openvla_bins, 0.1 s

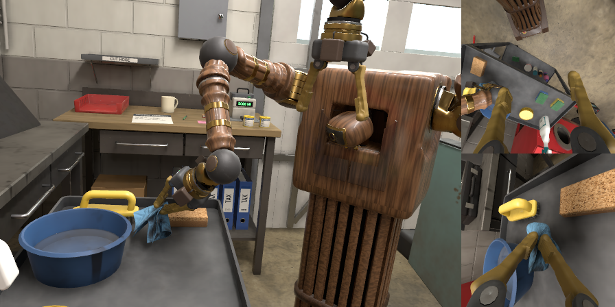R -160 123 871, -69 46 56, 62 77 14, 3. L 184 -80 678, -7 96 25, 80 21 -57, 100. Camera 1265, 8 -96 -25

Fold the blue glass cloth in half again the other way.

129 133 126 128 128 128 15 128 128 128 128 128 128 255
